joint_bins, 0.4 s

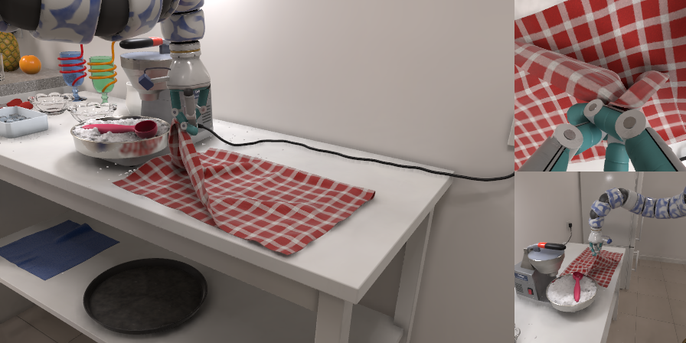R joints -4 2 30 31 63 -37 -7, 586 -262 122, 5 -7 -100, 78 63 -1, 25, tips 0 16 137, -2 -21 135, 24 5 130. Torso joints 824. Camera -137 -893 406, 78 51 -36, 56 -83 3

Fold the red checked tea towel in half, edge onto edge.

131 137 125 121 137 122 104 85 128 128 128 128 128 128 128 128 128 128
